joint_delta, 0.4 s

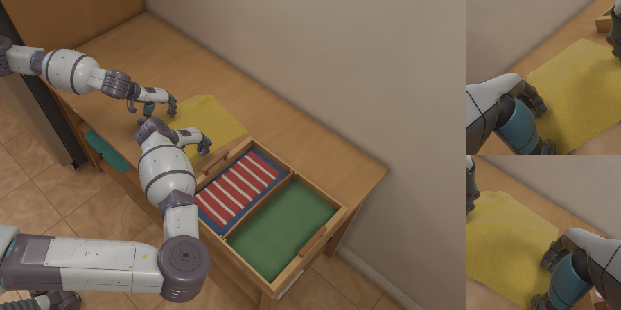R joints 99 47 -86 113 36 -78 82, 741 -154 28, 1 -1 -100, 98 -18 1, 55, tips 21 21 153, 30 96 154, 6 96 154. L joints 99 39 -84 104 40 -67 62, 781 63 28, 2 0 -100, -98 18 -2, 55, tips 21 -20 153, 30 -96 155, 6 -96 154. Torso joints 411. Base. Camera 291 -826 1114, 41 42 -81, 70 -71 -1

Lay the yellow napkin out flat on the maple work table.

R495497497492494506501500t500500500i500500500m500499500 L495497500491502506496501t500500500i500500500m500500500 B500500500
